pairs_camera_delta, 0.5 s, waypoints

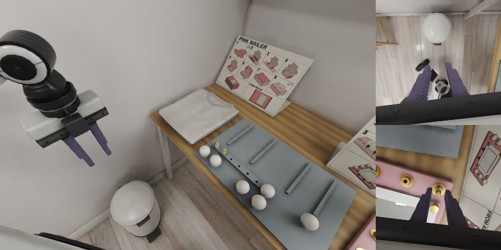R 627 262 468, 0 69 72, 78 -45 43, 30. L -236 80 422, 0 69 73, 69 -52 50, 36. Base. Camera 585, 0 -69 -73

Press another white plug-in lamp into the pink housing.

R: position x=-64 y=-41 z=+4 rotation rx=+0.2 ry=+0.1 rz=+0.0 | base forward=+0 left=+0 turn_left=+0.0
